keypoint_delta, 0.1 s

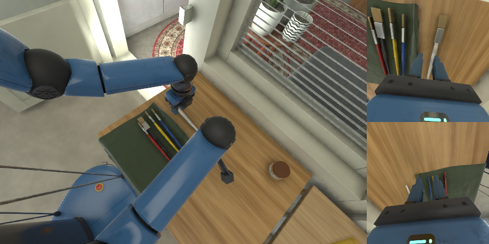R 107 582 150, 0 100 0, -76 0 -65, 28. L 40 619 357, 0 100 0, 77 0 64, 28. Base. Camera 679, 9 90 43, 100 -9 0

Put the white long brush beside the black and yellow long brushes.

R500500500 L514511505501500500501501500 B500500500
